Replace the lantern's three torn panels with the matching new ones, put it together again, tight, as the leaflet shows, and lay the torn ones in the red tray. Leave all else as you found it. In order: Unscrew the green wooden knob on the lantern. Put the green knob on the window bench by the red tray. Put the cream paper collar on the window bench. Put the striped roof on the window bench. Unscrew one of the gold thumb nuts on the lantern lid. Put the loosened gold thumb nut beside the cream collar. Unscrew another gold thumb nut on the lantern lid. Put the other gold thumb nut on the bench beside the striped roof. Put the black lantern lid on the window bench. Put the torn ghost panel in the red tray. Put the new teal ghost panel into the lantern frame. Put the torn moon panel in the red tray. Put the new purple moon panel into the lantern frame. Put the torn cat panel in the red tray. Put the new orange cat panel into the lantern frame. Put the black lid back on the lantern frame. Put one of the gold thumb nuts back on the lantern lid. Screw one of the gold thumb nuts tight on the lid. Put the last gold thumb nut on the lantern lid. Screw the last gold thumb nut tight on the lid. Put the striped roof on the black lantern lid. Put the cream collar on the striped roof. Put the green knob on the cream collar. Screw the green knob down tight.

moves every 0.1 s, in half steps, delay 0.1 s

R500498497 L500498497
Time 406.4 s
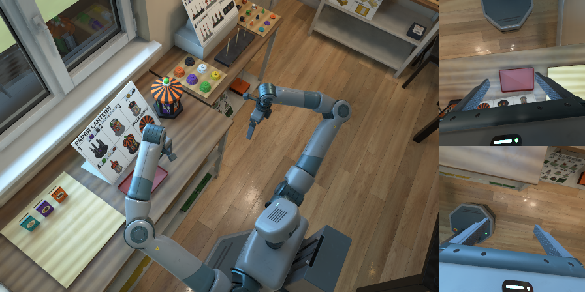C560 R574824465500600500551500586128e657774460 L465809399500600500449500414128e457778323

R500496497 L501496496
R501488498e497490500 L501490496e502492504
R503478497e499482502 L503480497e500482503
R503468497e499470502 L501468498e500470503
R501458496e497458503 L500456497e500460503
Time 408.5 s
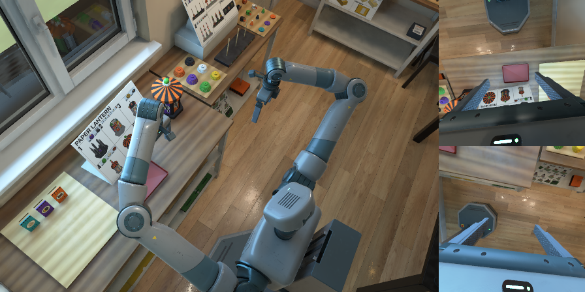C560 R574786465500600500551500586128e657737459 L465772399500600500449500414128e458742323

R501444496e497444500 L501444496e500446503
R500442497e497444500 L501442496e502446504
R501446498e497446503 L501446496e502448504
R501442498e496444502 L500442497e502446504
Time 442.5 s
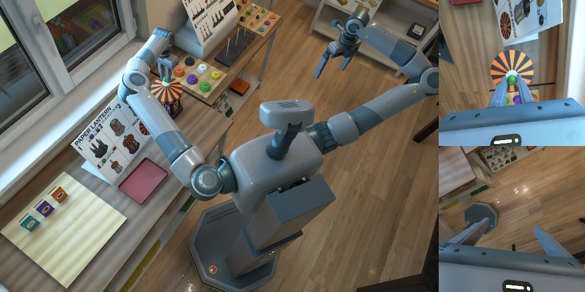C560 R646754497500600500591500542128e711704446 L462809521501600500415501553027e444728438

L493470447500536500500
L491488427500542500500
L487516410500544500500
L485538403498542499500
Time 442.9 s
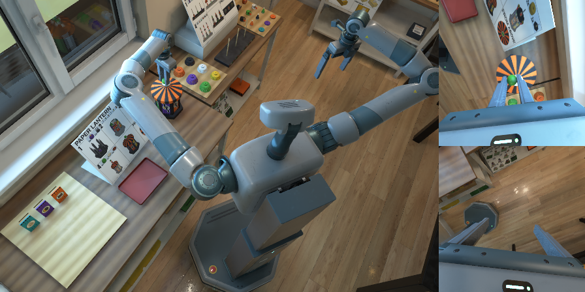C560 R646754497500600500591500542128e711704445 L461805513500600500427500568027e439725433

L485560398498534499500
L483574394498528499500
L483580391498532499500
L483580388498540499500
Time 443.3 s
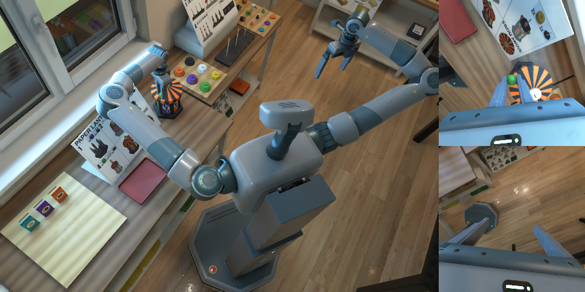C560 R646754497500600500591500542128e711704446 L458815497500600500442500581027e428727421

L485582388498546499500
L487584389500548500500
L487584389500550500500e456536428
L484586389498550499500
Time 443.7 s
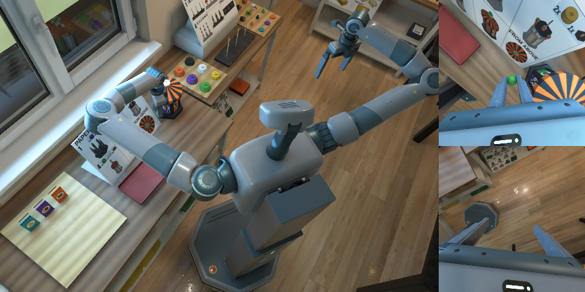C560 R646754497500600500591500542128e711704446 L456828480500600500464500593027e419733409

L484584392500550497500
L487586392498550499500
L487586392500548500500
L488588397500546500500e475538440
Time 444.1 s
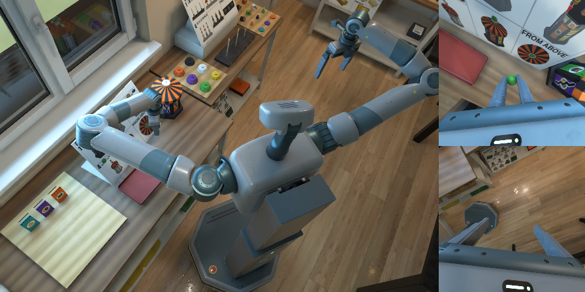C560 R646754497500600500591500542128e711705446 L453843462500600500491500600027e413740398

L488594416500538500500
L493600441500528500500
L497594466
L500582482
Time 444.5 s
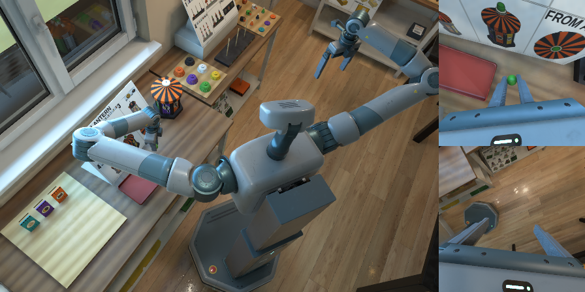C560 R646754497500600500591500542128e711704446 L452858450500600499512501599027e410747390

L499558492
L500538494
L500520497
hold
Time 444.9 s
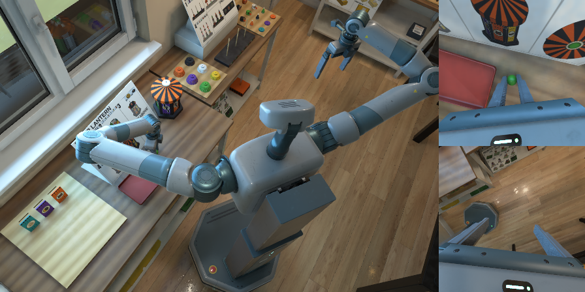C560 R646754497500600500591500542128e711704446 L451868448500600499513501599027e410753391

L501502498
hold
hold
L501502498501500498514
L501502498501500498513
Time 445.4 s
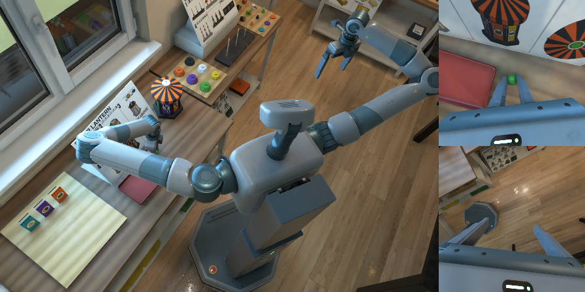C560 R646754497500600500591500542128e711704446 L451868448500600499513501599027e410754391

hold
L500498497500500500500
hold
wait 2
L500464500e497476497
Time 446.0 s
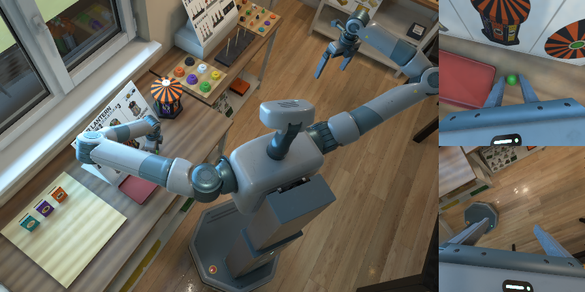C560 R646754497500600500591500542128e711704446 L452869448500600500513500599040e410754390

L502428501e493456489
L500390503e490438481
L500372503500502500505e492432475
L500366516500510500500e496428483
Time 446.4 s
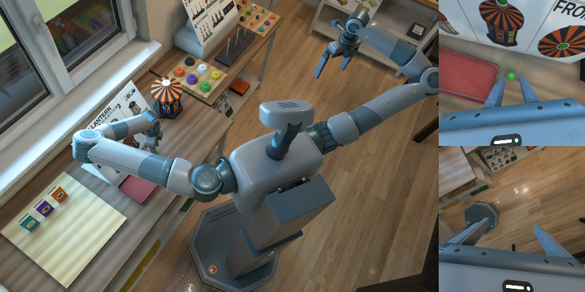C560 R646754497500600500591500542128e711704446 L452857449500600500513500599040e409749389

L504368529498520499500e503432500
L507372551498534499500e512436523
L509380566497542500504e520436544
L512386579499548502500
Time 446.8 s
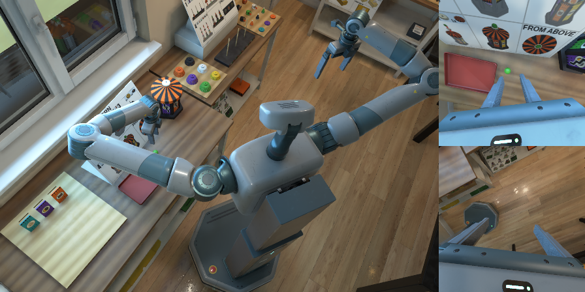C560 R646754497500600500591500542128e711704446 L452836454501600500525500597049e409738387

L513392587500550500503
L514396588500550500500
L514398591500550500503
L515406594500550500500
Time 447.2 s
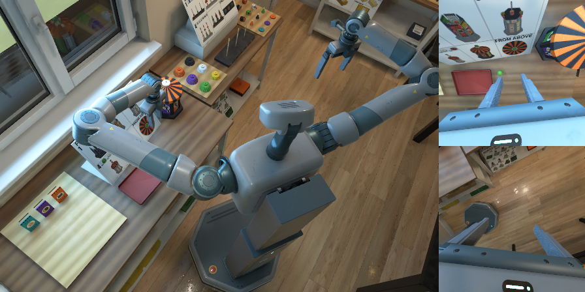C560 R646754497500600500591500542128e711704446 L454819468500600499551501586055e413729396

L516416598500550500500
L518432602500550500500
L518448608502550501503e555482586
L519466616503550500500
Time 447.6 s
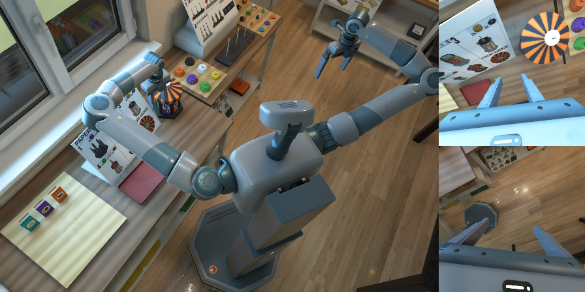C560 R646754497500600500591500542128e711704446 L457806485500600499573501569058e420724407

L520478625503550500500
L517490631503550500500
L515500631502550501500
L512510615502544501500
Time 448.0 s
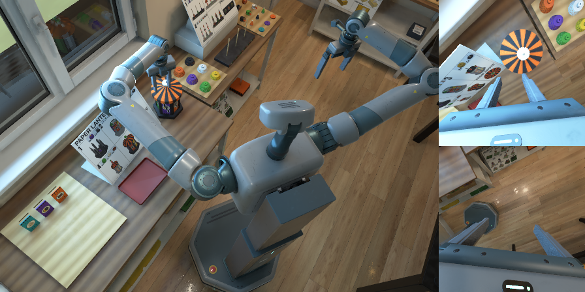C560 R646754497500600500591500542128e711704446 L460803505500600499589500546058e431724423

L509520594502536501500
L506526561502524501500
L502530531
L498524509
